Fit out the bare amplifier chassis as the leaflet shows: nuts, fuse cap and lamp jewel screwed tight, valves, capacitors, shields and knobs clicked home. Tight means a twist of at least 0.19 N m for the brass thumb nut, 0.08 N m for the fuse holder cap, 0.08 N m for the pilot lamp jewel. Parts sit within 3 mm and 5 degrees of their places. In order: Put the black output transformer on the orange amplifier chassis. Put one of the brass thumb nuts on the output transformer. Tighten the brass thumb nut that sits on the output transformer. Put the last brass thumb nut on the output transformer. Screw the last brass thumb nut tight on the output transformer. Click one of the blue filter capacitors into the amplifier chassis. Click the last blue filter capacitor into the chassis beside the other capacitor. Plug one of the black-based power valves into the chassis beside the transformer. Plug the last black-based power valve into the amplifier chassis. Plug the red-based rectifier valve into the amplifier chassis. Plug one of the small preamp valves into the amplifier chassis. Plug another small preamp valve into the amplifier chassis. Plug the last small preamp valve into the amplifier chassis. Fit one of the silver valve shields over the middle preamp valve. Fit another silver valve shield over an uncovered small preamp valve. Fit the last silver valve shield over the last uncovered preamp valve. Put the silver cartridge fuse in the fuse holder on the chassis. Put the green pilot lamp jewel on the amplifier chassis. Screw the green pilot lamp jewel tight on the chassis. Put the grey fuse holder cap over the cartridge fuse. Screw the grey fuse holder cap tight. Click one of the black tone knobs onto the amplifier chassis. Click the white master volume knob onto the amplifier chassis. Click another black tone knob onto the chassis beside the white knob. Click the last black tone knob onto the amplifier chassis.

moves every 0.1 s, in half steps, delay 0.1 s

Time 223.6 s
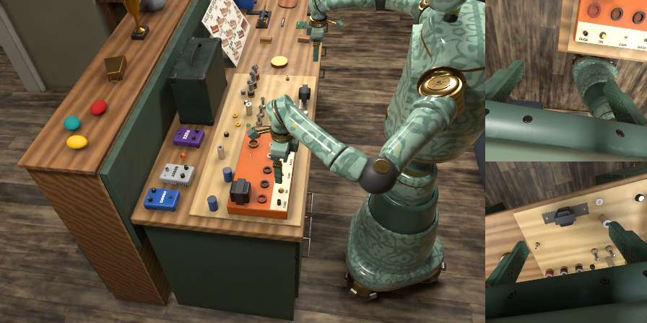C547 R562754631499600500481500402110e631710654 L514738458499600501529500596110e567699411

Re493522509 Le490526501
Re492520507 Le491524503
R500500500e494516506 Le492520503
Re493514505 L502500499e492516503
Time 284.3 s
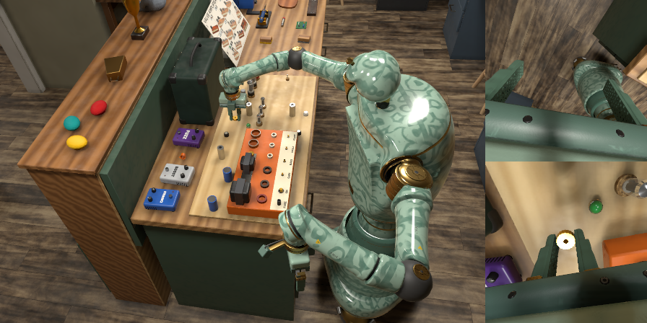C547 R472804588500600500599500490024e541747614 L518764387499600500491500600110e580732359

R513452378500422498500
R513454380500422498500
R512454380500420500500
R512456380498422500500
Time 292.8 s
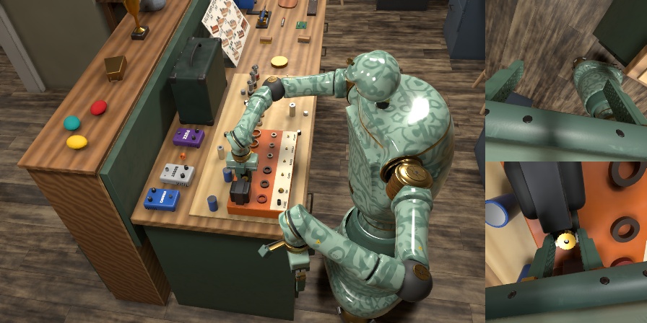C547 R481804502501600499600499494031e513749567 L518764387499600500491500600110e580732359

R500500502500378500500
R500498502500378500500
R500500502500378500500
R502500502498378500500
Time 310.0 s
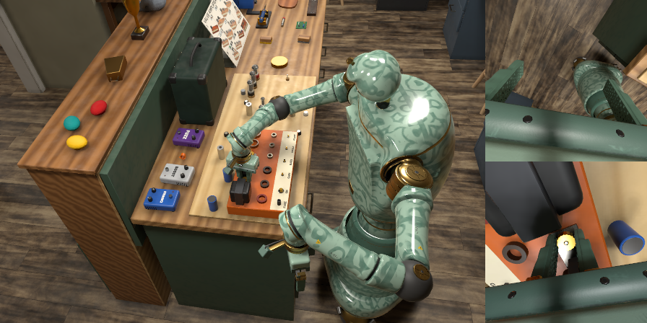C547 R481805503500600501409499542024e518767562 L518764387499600500491500600110e580732359

R500500500500624500500
R502500500500624500500
R502500500500622500500
R502500500500622500500
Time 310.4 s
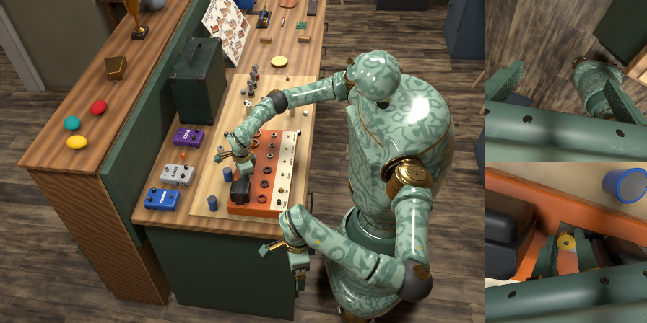C547 R481805503500600501476499597024e516762564 L518764387499600500491500600110e580732359

R502500498500622500500e495478505
R502500498500622500500
R502500498500622500500
R502500498500624500500
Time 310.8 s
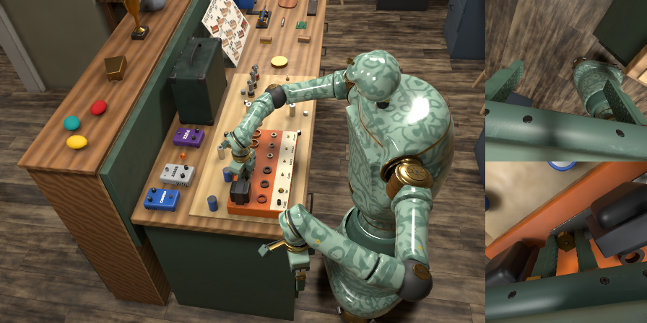C547 R481805503501600500561499580024e515756566 L518764387499600500491500600110e580732359

R502500498500622500500
R502500498500622500500
R502500498498624500500
R502500498498622500500
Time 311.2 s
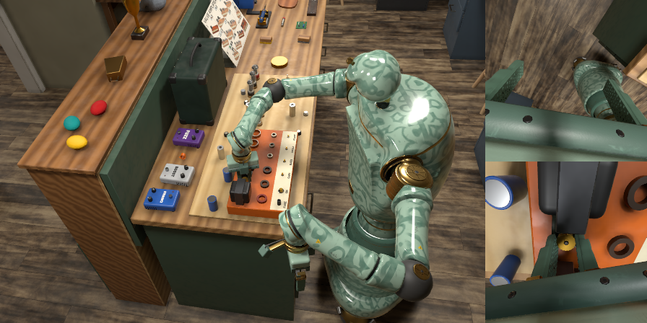C547 R481805502501600500600499502024e514750567 L518764387499600500491500600110e580732359

R500500498500622500500
R500500498500620500500
R500500498500620500500
R500500498500622500500
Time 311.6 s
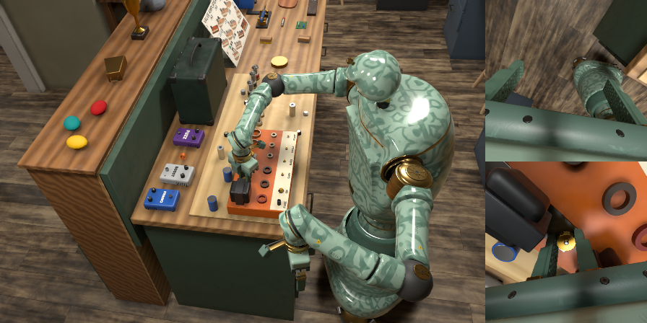C547 R481805502500600499565499424024e513744567 L518764387499600500491500600110e580732359

R500500498500624500500
R500500498500624500500
R500498500498624500500
R502498500500622502500
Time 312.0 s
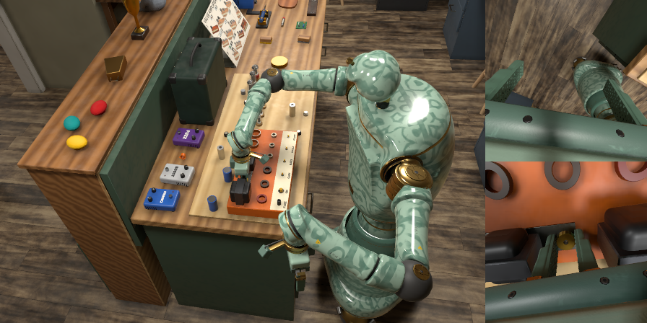C547 R480805502500600500481500402023e513737566 L518764387499600500491500600110e580732359

R500498498500618500500
R500498498500576500500
R500498498500530500500
hold
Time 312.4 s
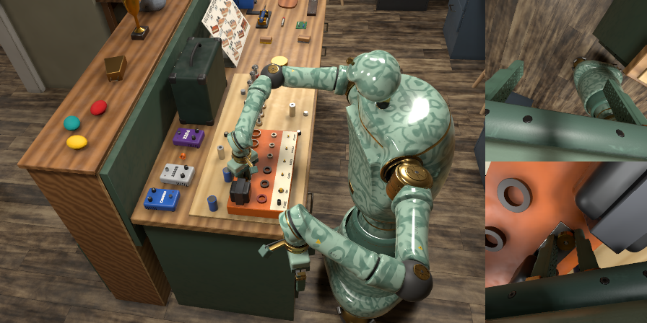C547 R480805503499600500425500434024e513732565 L518764387499600500491500600110e580732359

hold
R500498500498548502500
R500498500500588502500
R500498500500570500500
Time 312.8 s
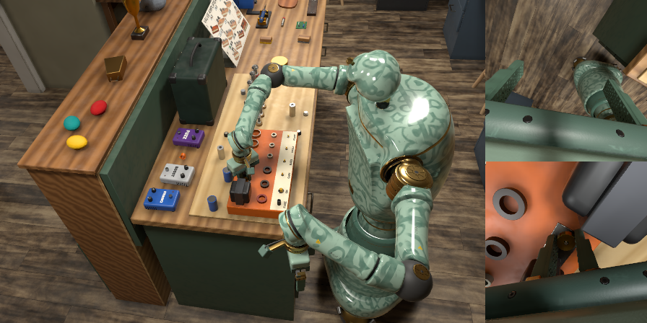C547 R480805503499600500411499454024e513731565 L518764387499600500491500600110e580732359

R500498500500526500500
hold
hold
R500498500500504500500
R500498500500506500500
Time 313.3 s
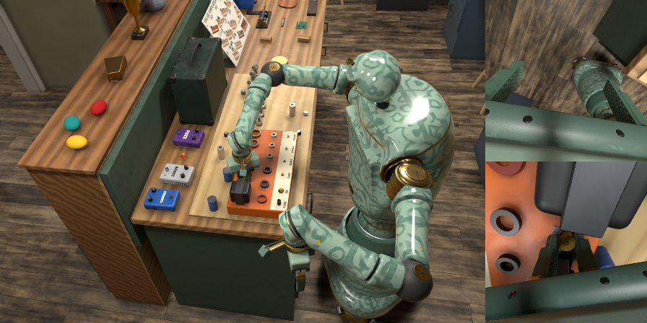C547 R480805503499600501404500473023e513728564 L518764387499600500491500600110e580732359

R500498500500508500500
R500500500500510500500
hold
hold
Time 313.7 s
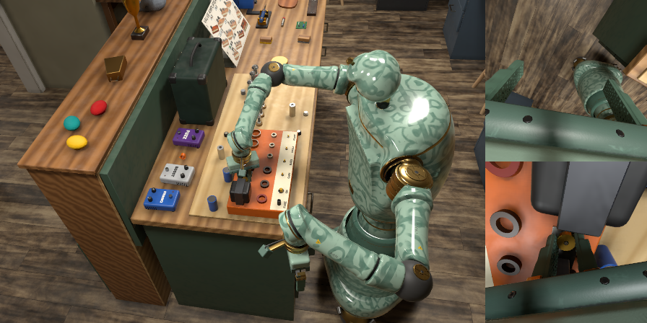C547 R480805503500600501403500476023e513728563 L518764387499600500491500600110e580732359

hold
hold
R500500500500502502516
hold
hold
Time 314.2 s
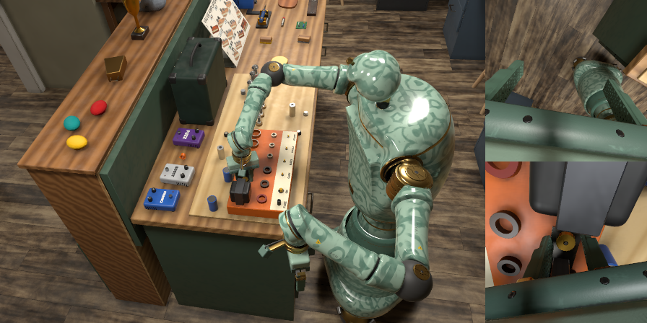C547 R480805503499600501403499477039e513728563 L518764387499600500491500600110e580732359

hold
R500482500
R500452500
R497428505500494500500
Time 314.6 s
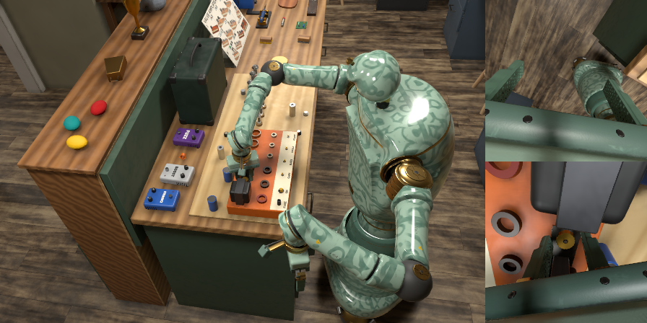C547 R480803503499600501403499478039e513727563 L518764387499600500491500600110e580732359

R490418512500480500500
R476432525500456500500
R462456537500428498500
R452486549500410498517
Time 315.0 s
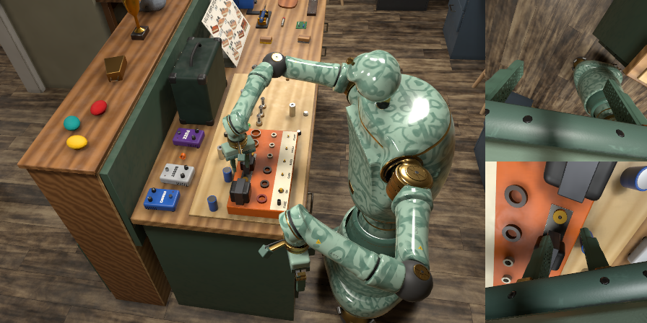C547 R476788506498600500410499456039e515720566 L518764387499600500491500600110e580732359

R448510550500404500500
R453534545500412500500
R461554535500428500500
R474562525500450500500
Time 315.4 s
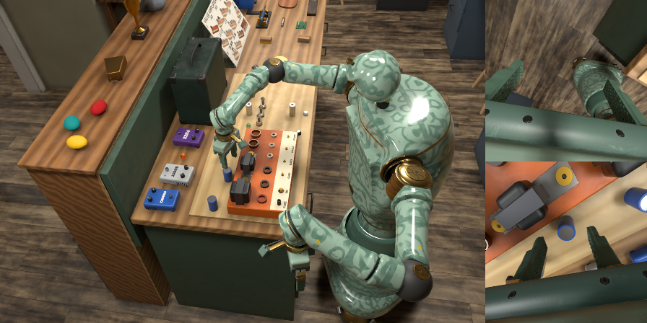C547 R466791515500600499455499411056e514729570 L518764387499600500491500600110e580732359

R488556512500476502500
R497542505500492502500
R500524502
R502510500
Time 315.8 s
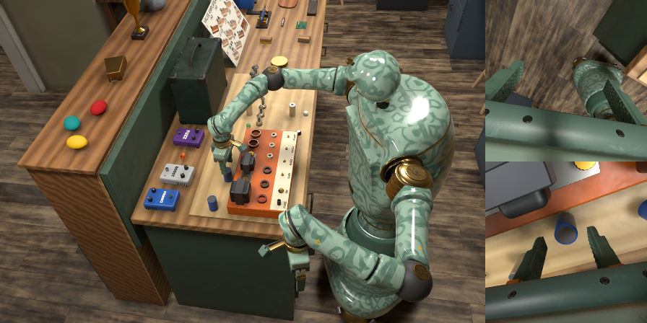C547 R463802518500600499471499404056e513738570 L518764387499600500491500600110e580732359

hold
hold
hold
R498520500
R494540501
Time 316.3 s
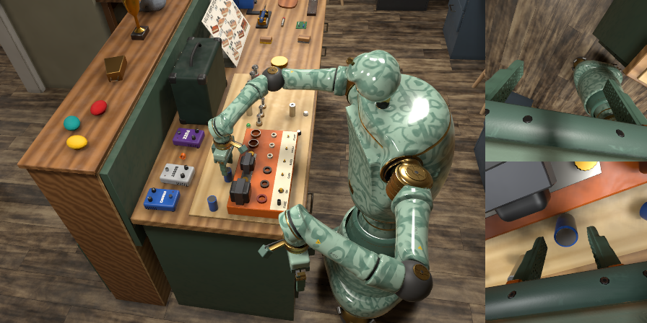C547 R463803518500600499471499404056e513739571 L518764387499600500491500600110e580732359

R496546501
R500536500
R502522500
R500510500
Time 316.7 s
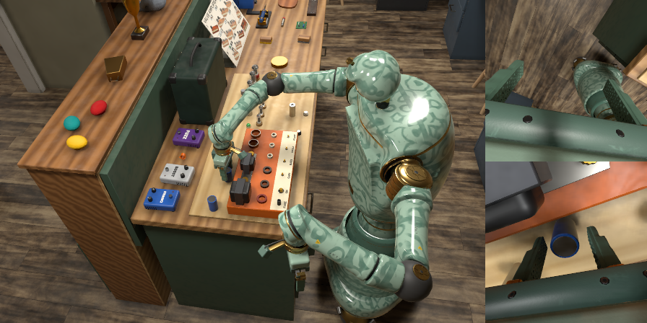C547 R462811518500600499471499404056e513744569 L518764387499600500491500600110e580732359

hold
hold
R502498502
R502498502500500500467
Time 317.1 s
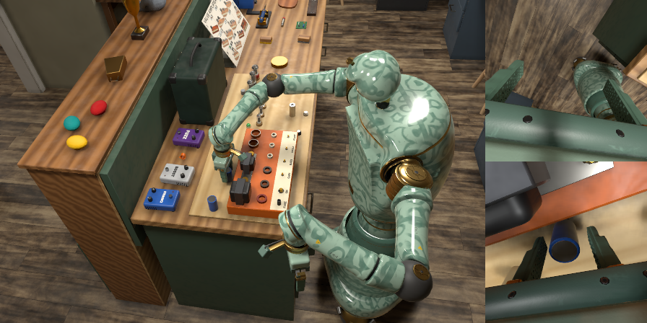C547 R462813518500600499471499404056e513745569 L518764387499600500491500600110e580732359

hold
hold
hold
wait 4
R500470500
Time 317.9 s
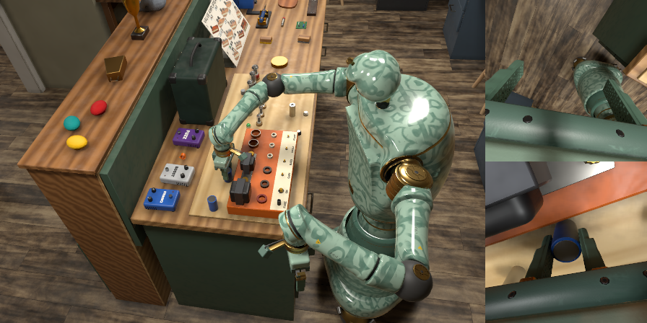C547 R462813518500600499471499404034e513745569 L518764387499600500491500600110e580732359

R500440500
R500408502
R503394506500498500500
R508396511500488500500
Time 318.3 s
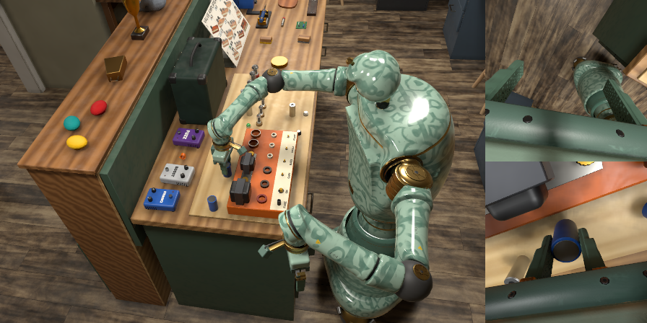C547 R462802518499600499471499404034e513739570 L518764387499600500491500600110e580732359

R518412521500474498500
R536432544502448498500
R550452566502426500500
R560470577500412500500
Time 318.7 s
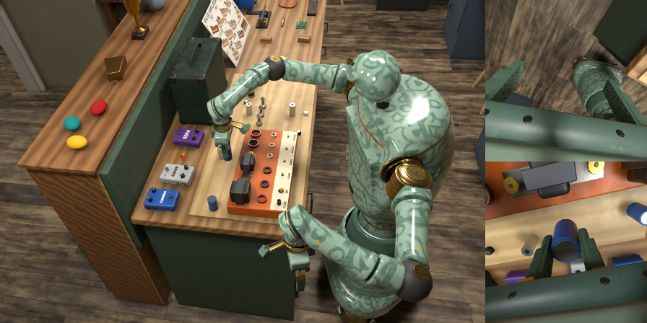C547 R466783523500600499491499400034e516729577 L518764387499600500491500600110e580732359

R564486576502408498500
R564508574502406498500
R562528574502410498500
R559542571502416498500
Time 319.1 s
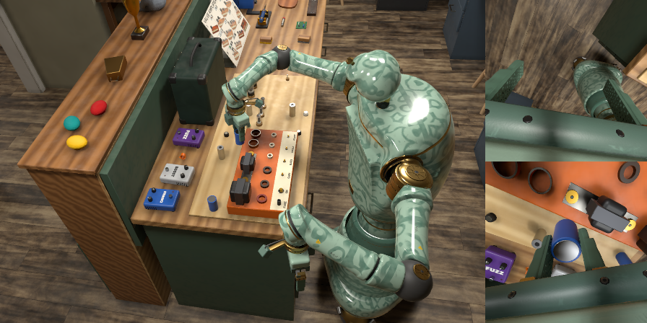C547 R479780538499600499553500415034e524732596 L518764387499600500491500600110e580732359

R551546562502430498500
R534548541500452500500
R518544519500476500500
R505530507
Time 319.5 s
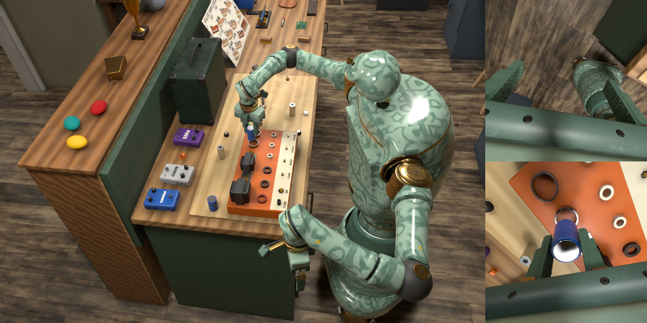C547 R490789550500600499587500451034e533741608 L518764387499600500491500600110e580732359

R502516502
R500506500500500500500
hold
hold
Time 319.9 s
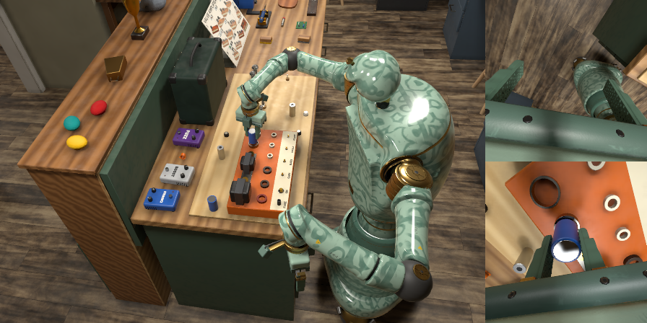C547 R490794551500600500589500454034e534744609 L518764387499600500491500600110e580732359

hold
R502500500
R502504500
R502506500
R502506500
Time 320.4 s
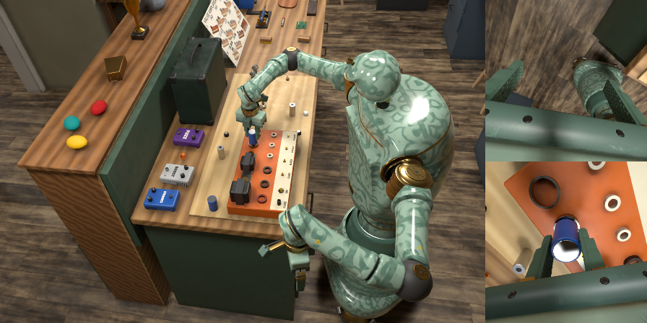C547 R490795551500600500589499454034e534744609 L518764387499600500491500600110e580732359

R502506500
R502506498
R500508498
R500510500
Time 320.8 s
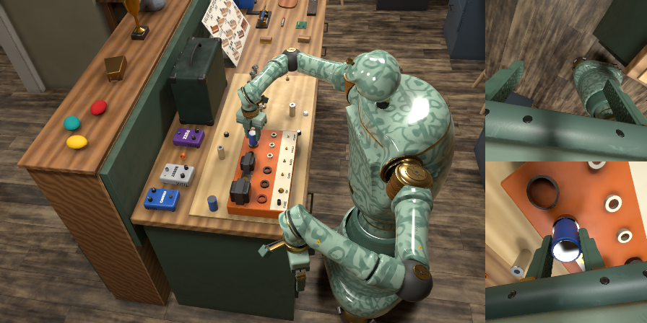C547 R490796550500600500589500454034e534745609 L518764387499600500491500600110e580732359

R500514500
R500516500
R500518500
R500520500
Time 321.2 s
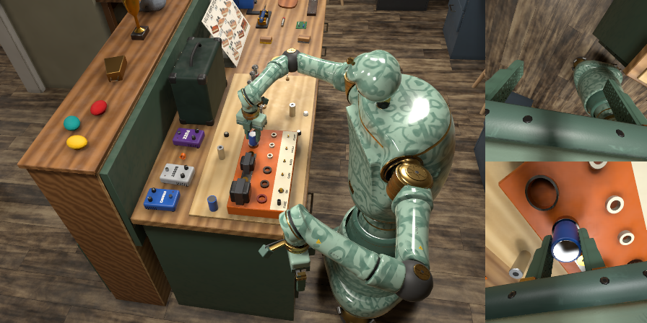C547 R490798550500600500589500455034e534746609 L518764387499600500491500600110e580732359

R500518500
hold
R500508500
R500504500
R500500500
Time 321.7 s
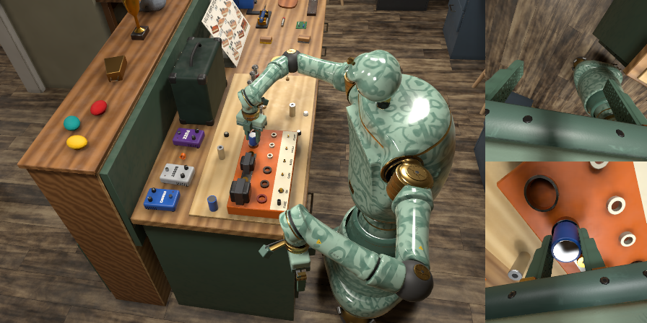C547 R490799550500600500589500454034e534746609 L518764387499600500491500600110e580732359

R500496500
R500494500
hold
hold
R500494500500500500518
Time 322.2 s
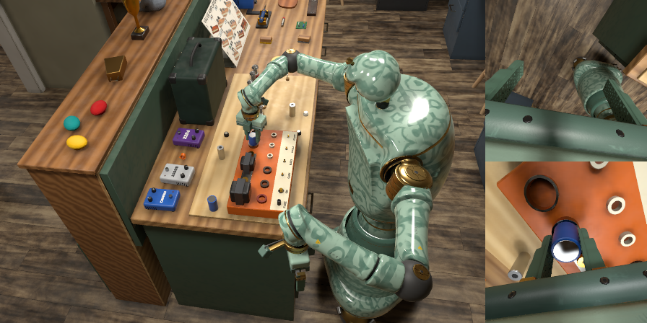C547 R490799550501600500589499455034e534746609 L518764387499600500491500600110e580732359

hold
hold
hold
R502484502
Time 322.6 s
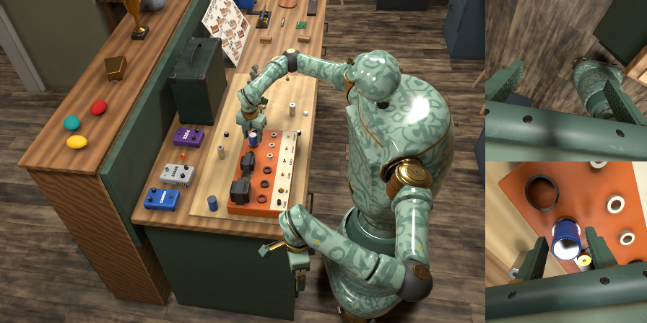C547 R490798550501600500589499455052e534746609 L518764387499600500491500600110e580732359

R502454502
R489430494500486502500
R468428479500460500500
R443444465500434500500e454492447
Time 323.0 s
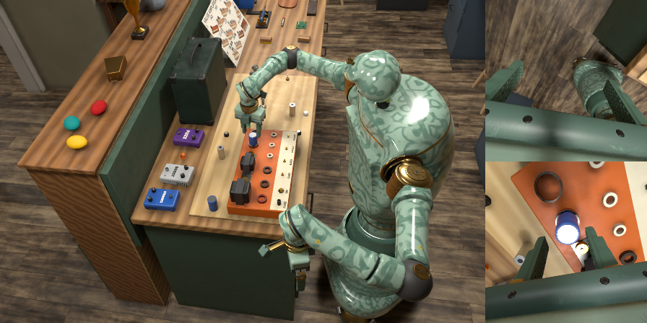C547 R488788550500600500592500461052e533741608 L518764387499600500491500600110e580732359

R425474456500414500500e447516430
R418496451500402500504e447530418
R421506453500402502500
R432508459500414502500
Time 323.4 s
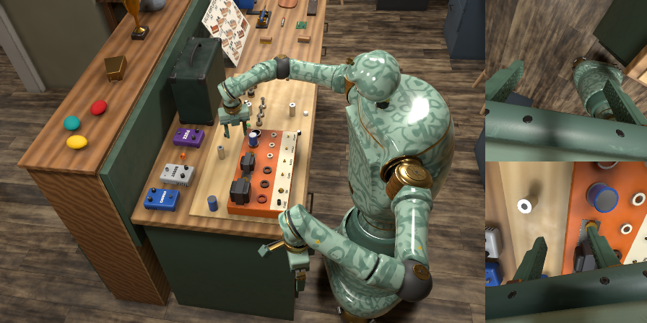C547 R473783541501600499597499524056e523743594 L518764387499600500491500600110e580732359

R446508471500436502500
R466508482501462504500
R484504493501482504500
hold
